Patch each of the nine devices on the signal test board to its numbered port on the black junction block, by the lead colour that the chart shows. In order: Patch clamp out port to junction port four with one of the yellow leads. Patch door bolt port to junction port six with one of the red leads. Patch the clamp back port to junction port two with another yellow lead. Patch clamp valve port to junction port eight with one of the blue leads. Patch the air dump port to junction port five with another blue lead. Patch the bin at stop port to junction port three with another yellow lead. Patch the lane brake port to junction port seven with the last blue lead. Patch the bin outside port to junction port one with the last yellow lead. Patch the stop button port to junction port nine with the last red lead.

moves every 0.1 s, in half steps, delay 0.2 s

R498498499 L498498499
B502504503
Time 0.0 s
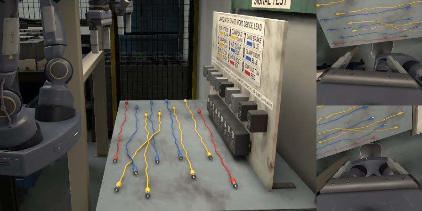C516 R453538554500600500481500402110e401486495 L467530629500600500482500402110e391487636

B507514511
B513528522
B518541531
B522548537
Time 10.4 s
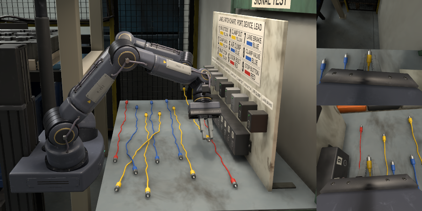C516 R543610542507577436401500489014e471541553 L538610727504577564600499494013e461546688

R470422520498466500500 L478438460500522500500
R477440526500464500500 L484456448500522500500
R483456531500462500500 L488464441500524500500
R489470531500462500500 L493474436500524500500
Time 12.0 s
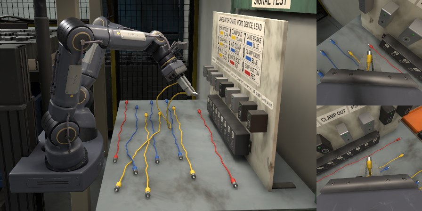C516 R532579568560576477464500407014e435524535 L531589659551577540562500421013e438529680

R521508526500462500500 L500500389498534500500
R549524517500466500500 L500506387500536500500
R575536511500472500500 L503516392500536498500
R579530506500482500500 L508538404500536498500
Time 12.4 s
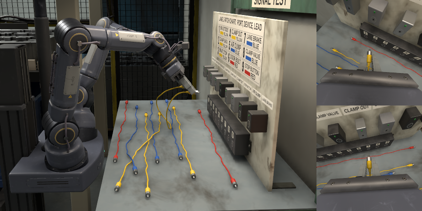C516 R535580574564577495492500400014e434524532 L532589635559577525539500408013e443529676

R564510503 L512560421500536500500e547522489
R535500500 L516584453500530500500e549526497
L522594482498520500500e546528501
R498496500 L538590497498516500500
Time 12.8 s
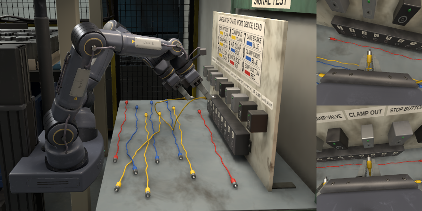C516 R551585575564577502502500400014e445527535 L534599615564577510514501401013e452532671

L554578503500512500500
L561544504500508498500
L554514503
L532498503
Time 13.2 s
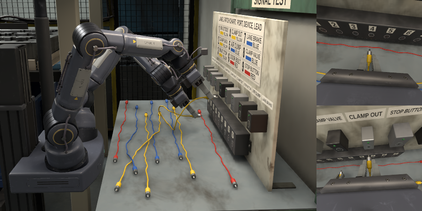C516 R551585575564577501502500400014e446527535 L544617614564577502503500400013e462539671

hold
hold
L498498500
R502500500 L502498500
R518500498 L520500497
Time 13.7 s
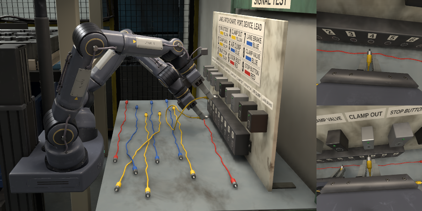C516 R551585575564577501502500400014e446527535 L550618615564576501503500400013e467542670

R536500496 L536502497
R536500497 L537502499
R529498501 L529500499
R519496502 L520496499
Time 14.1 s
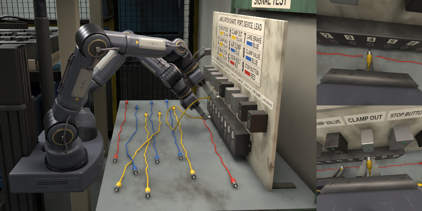C516 R555585575564577501502500400014e450529536 L554618614564577502503500400013e469544669

R518498500 L521498501
R520498499 L523498501
R520498499 L525498500
R518498500 L518498500
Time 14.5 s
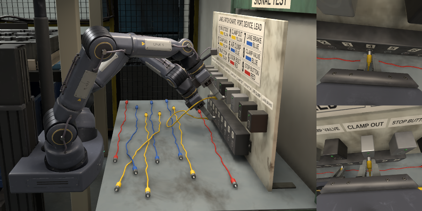C516 R559585575563577501502500400014e454531538 L558618614563577502503500400013e472547668

R510498500 L516498500
R500498500 L506498501
R492498500 L498498500
R489498498 L496498501
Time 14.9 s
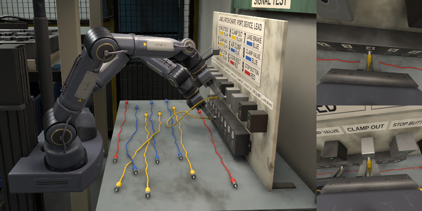C516 R561585575563578501502500400014e455531538 L559618614563578502503500400013e472548667

hold
R492498500500500500500 L498498500
hold
R494498499
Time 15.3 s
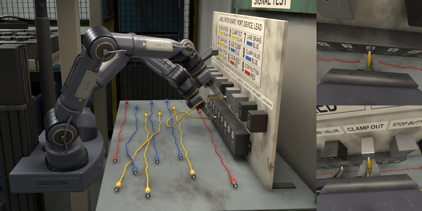C516 R561585575565576502502500400014e454530538 L559618614564577502503500400013e472546668

R502498500
R508498500
R506498499
R500498498500500498511 L496498499500500500511
L496498499
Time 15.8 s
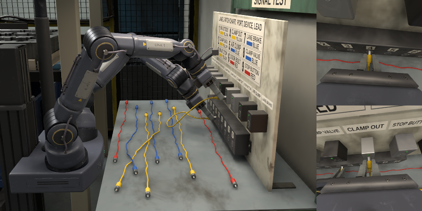C516 R561585575564577502502500400014e454531538 L559618614564576502503500400013e472546668

hold
hold
hold
hold
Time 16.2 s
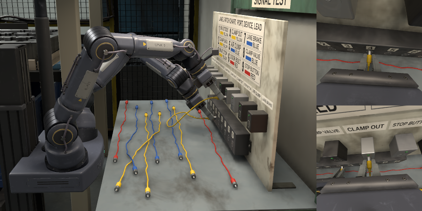C516 R561585575564577502502500400017e454531538 L559618614564577502503500400019e471546668

R492496502 L494496501e503504505
R469484501 L475486500
R444472497 L452472499
R425462481500506500500 L436444501
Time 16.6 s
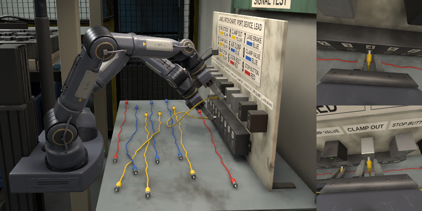C516 R560585575564577501502500400025e454530538 L558618614564577502503500400024e471546668

R426466464500516502506 L436424507500498500504
R447486443500526502500 L443410512
R475506428500532500507 L454408513500500502505
R493518419500536500500 L460402520500498502500e445474521
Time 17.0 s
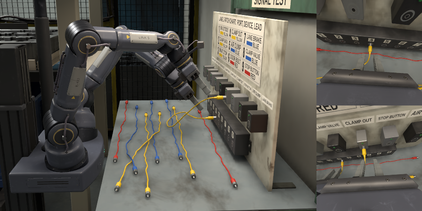C516 R546578570564577497495500400025e441526533 L546605615565576502503500400024e461538671

R499522418500538500500 L464402529500494500508e447478521
R504526421500538500500 L475416551500484500500
R506526422500538500500 L486434571500474500503
R506526421498536500500e522508499 L500464584500468500500
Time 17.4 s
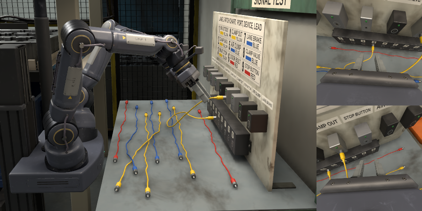C516 R544582552561577480468501405032e438525532 L537585620565576504506500400033e449532676

R506524421498536500500 L511490590500464500504
R506524421500538500500 L521508589500462500500
R506524421500538500503 L523516587502462500503
R506526422500536500500 L522522585502464500500
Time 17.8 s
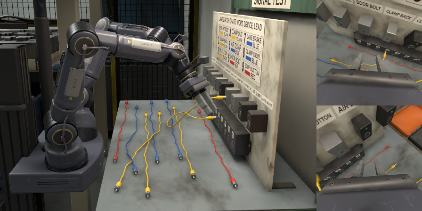C516 R546588535553577464444500417032e442526532 L538579639561577519530499405040e443530678

R506526421500536500500 L522526585500464500504
R504528423500536500500 L522536583500462500500
R505530427500536498500 L523548579500464500500e538520505
R505536427498538500500 L521568569500466500500e545526506
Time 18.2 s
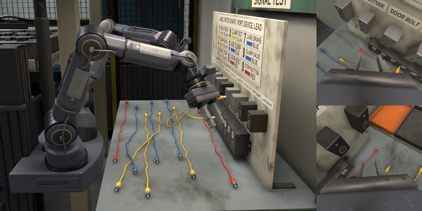C516 R548594518541577451423500436035e448529533 L544584657554577535555500417047e446531678

R505542433498536500500 L517584554502472500500e546528501
R504558441500536500500 L512596534502478500500e547530499
R504570456500534500500 L508596515500486500500
R504570472500528498500 L504584509500490500500
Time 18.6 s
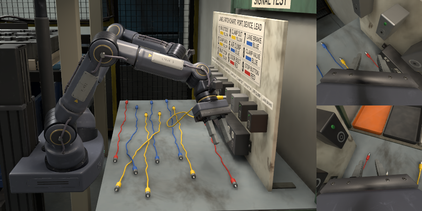C516 R549603503526577441409500459035e458534534 L548601671544576547573500432047e454536679

R500558484500520498500 L501564506500494500500
R499530494500510500500 L499532502500496498500
R498508499
L498498500500500500500
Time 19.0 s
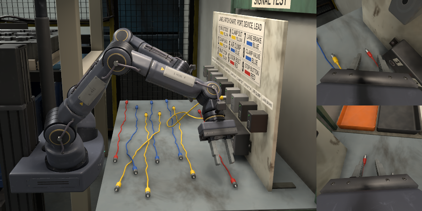C516 R550617497515577438403500477035e468541536 L550617672540577550578500437047e462542678

hold
hold
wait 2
R512514489 L509516512
R526532479500500498500 L520532524
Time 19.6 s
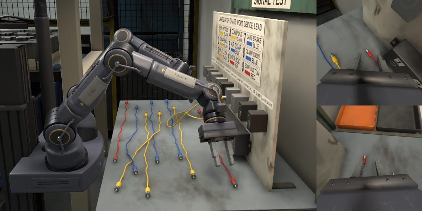C516 R550617497514577438403500477035e469542536 L550617673540576550578500437047e463542678

R531542476 L523542527
R524542482 L518542522
R514540489 L510538514
R503532497 L501532504
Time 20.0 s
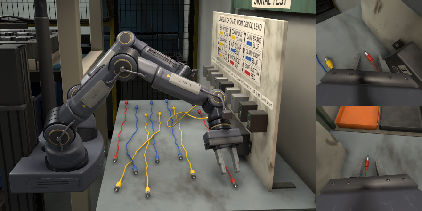C516 R555623494514577438403500478035e474547535 L553623676540577550578500437047e466545679

R498518500 L498518500
hold
hold
R498502500500500500466 L498500500
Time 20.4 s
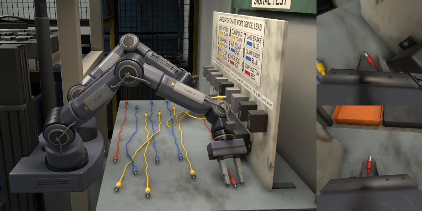C516 R557630492515577437403500477034e478551535 L555630678540576550578500437047e469548679

hold
hold
hold
hold
hold
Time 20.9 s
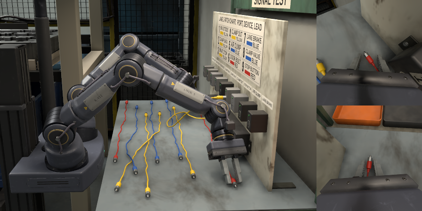C516 R557630493515576437403500477017e478551535 L555630678540576550578500437047e469548679

hold
hold
R497494521
R497488538 L498500500500500500460
R498486533 L498500500498500500460
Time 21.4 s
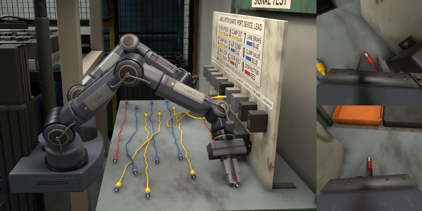C516 R557630493515576437403500477013e478551535 L555630678540576550578500437047e469548679

L498500500498500500460
L498500500500500500500
hold
L500500498500500500467
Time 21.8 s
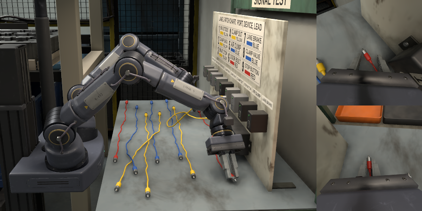C516 R557628498515577437403500477013e477549538 L555630678540577550578500437047e469548679

hold
hold
hold
hold
